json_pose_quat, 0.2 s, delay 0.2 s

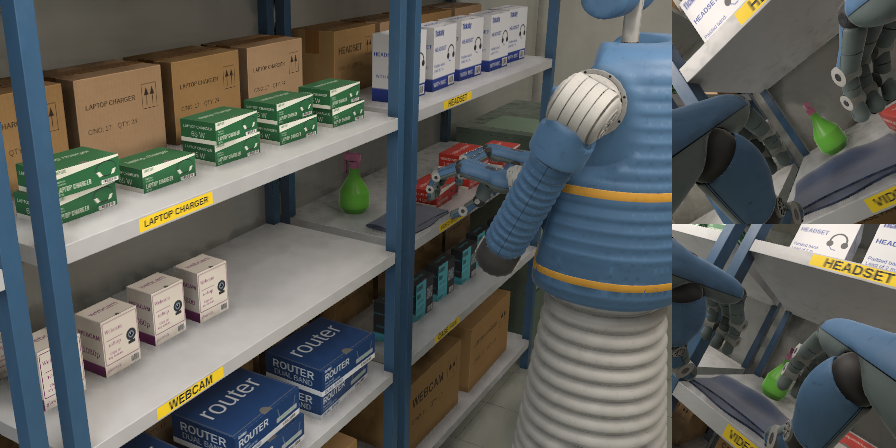R 543 -349 1106, 57 38 -73, 68 28 68, 58, tips 27 33 198, 37 117 200, 7 117 200, -22 118 194. L 544 -175 1108, 65 14 -75, -74 -10 -66, 58, tips 27 -33 198, 37 -117 200, 7 -117 200, -22 -118 193. Camera -465 1968 1893, 52 -78 -34, -84 -55 -1
{"right": {"position": [0.543, -0.349, 1.106], "rotation": [0.147, 0.497, 0.786, 0.336], "gripper": 0.058, "thumb": [0.027, 0.033, 0.198], "index": [0.037, 0.117, 0.200], "middle": [0.007, 0.117, 0.200], "ring": [-0.022, 0.118, 0.194]}, "left": {"position": [0.544, -0.175, 1.108], "rotation": [0.281, -0.709, 0.610, -0.216], "gripper": 0.058, "thumb": [0.027, -0.033, 0.198], "index": [0.037, -0.117, 0.200], "middle": [0.007, -0.117, 0.200], "ring": [-0.022, -0.118, 0.193]}}

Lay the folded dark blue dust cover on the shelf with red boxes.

{"right": {"position": [0.516, -0.354, 1.124], "rotation": [0.107, 0.513, 0.790, 0.319], "gripper": 0.059, "index": [0.037, 0.116, 0.200]}, "left": {"position": [0.517, -0.180, 1.125], "rotation": [0.255, -0.720, 0.621, -0.179], "thumb": [0.026, -0.033, 0.198], "middle": [0.007, -0.117, 0.199]}}
